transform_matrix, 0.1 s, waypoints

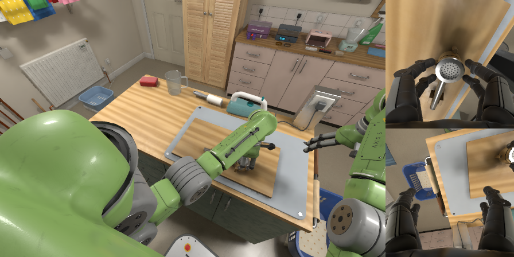R 610 -169 235, 1 1 -100, 0 100 1, 126, tips 18 -74 147, 18 74 147, -18 74 147, -18 -74 147. L 520 78 79, -1 0 -100, -88 -47 1, 56, tips 18 37 146, 18 -36 146, -18 -36 146, -18 36 147. Base. Camera 96 46 726, 52 39 -76, 60 -80 0
right matrix: -1.000 0.001 0.011 0.610 0.001 1.000 0.011 -0.169 -0.011 0.011 -1.000 0.235; gripper: 0.126; thumb: 0.018 -0.074 0.147; index: 0.018 0.074 0.147; middle: -0.018 0.074 0.147; ring: -0.018 -0.074 0.147
left matrix: 0.470 -0.883 -0.009 0.520 -0.883 -0.470 -0.001 0.078 -0.003 0.008 -1.000 0.079; gripper: 0.056; thumb: 0.018 0.037 0.146; index: 0.018 -0.036 0.146; middle: -0.018 -0.036 0.146; ring: -0.018 0.036 0.147
base: 0.000 0.000 0.000

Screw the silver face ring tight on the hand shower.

right matrix: -1.000 -0.001 0.014 0.610 0.000 1.000 0.012 -0.169 -0.014 0.012 -1.000 0.235
left matrix: 0.453 -0.891 -0.004 0.521 -0.891 -0.453 0.002 0.078 -0.003 0.003 -1.000 0.079; thumb: 0.019 0.035 0.147; middle: -0.018 -0.037 0.147; ring: -0.018 0.037 0.147
